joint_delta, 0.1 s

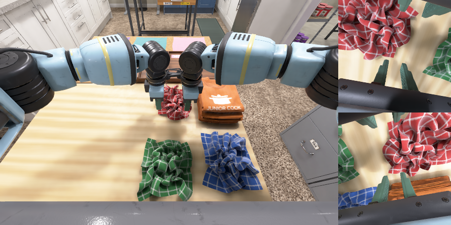R joints 122 17 -104 80 95 -77 -28, 563 -72 846, 0 0 -100, 100 0 0, 28. L joints 119 12 -100 74 92 -81 -29, 571 42 844, 0 0 -100, -100 0 0, 28. Torso joints 378. Base. Head 0 53. Camera 199 0 1271, 61 0 -80, 0 -100 0

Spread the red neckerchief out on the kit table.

R496494500484502499490500 L496495500484502500489500 B511501500
